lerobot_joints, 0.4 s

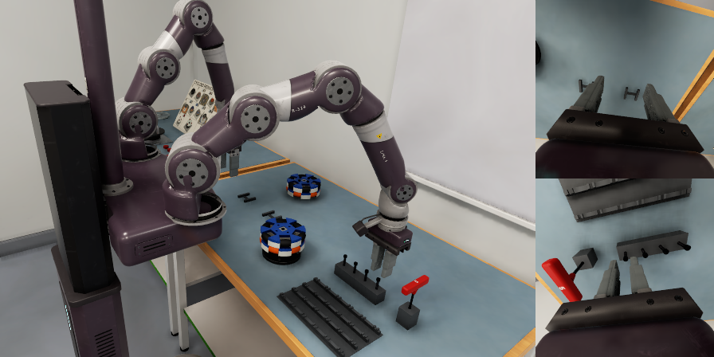R joints 30 48 11 90 1 31 -29, 446 -409 98, 0 0 -100, 2 100 0, 22. L joints 0 30 -3 136 0 17 0, 356 186 163, -1 0 -100, 1 100 0, 70. Torso joints 772. Base. Camera -246 -859 669, 54 73 -41, 81 -58 4
{"right_j1.pos": 29.9, "right_j2.pos": 47.9, "right_j3.pos": 10.5, "right_j4.pos": 90.1, "right_j5.pos": 0.5, "right_j6.pos": 31.5, "right_j7.pos": -29.3, "right_grip.pos": 23, "left_j1.pos": -0.4, "left_j2.pos": 30.3, "left_j3.pos": -2.8, "left_j4.pos": 135.8, "left_j5.pos": 0.1, "left_j6.pos": 16.8, "left_j7.pos": -0.1, "left_grip.pos": 74, "t1.pos": 771.7, "forward.pos": 0.0, "left.pos": 0.0, "turn_left.pos": 0.0}

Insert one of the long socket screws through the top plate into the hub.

{"right_j1.pos": 29.7, "right_j2.pos": 48.3, "right_j3.pos": 10.8, "right_j4.pos": 90.0, "right_j5.pos": 0.5, "right_j6.pos": 31.0, "right_j7.pos": -29.4, "right_grip.pos": 23, "left_j1.pos": -0.4, "left_j2.pos": 30.3, "left_j3.pos": -2.8, "left_j4.pos": 135.8, "left_j5.pos": 0.1, "left_j6.pos": 16.9, "left_j7.pos": -0.1, "left_grip.pos": 74, "t1.pos": 771.6, "forward.pos": 0.0, "left.pos": 0.0, "turn_left.pos": 0.0}
